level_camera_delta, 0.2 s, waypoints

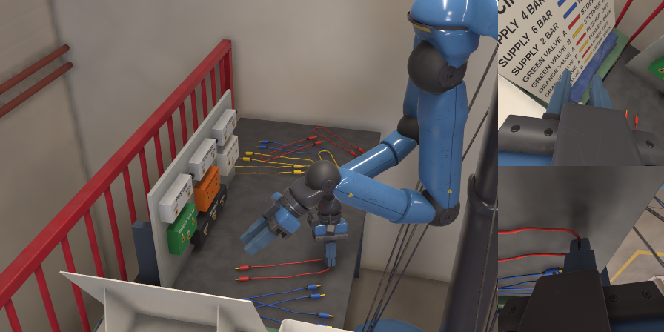R 206 1126 1273, 3 96 -29, 100 0 10, 2. L -22 821 993, -73 67 -15, -20 0 98, 28. Base. Camera 1157, -2 53 85, 100 3 0

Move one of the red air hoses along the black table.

R531500535499484499498 L500500500 B500500500
